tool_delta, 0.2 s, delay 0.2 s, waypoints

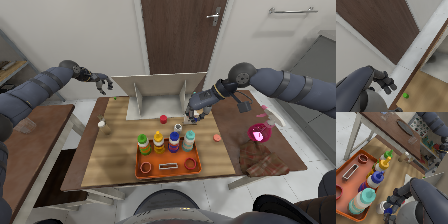R 116 406 298, 1 100 0, -100 1 0, 4, tips 15 35 124, 24 55 126, 6 55 125, -10 42 56, -22 42 51. L -358 475 556, 0 100 0, -34 0 -94, 34, tips 15 -22 125, 23 -71 125, 6 -71 125, -10 -40 66, -22 -39 60. Base. Camera 587, 0 77 64, 100 0 0

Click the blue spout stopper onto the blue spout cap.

R545575483499500462496t501509497i498494498m500496498r500499501l500500500 L500500501500500500499t500500500i500500500m500500500r500500499l501500499 B500500500
